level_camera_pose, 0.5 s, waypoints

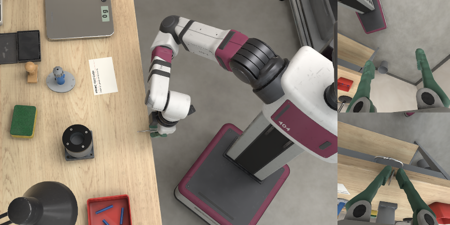R 106 1344 442, -21 98 -3, 14 0 -99, 13. L 599 1092 54, 0 100 0, 80 0 -61, 100. Camera 1354, 10 93 35, 99 -11 0
R526836361479598497514500401013 L650773263500600500580500439100

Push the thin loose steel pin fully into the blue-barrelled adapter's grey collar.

R526836361479598497514500401000
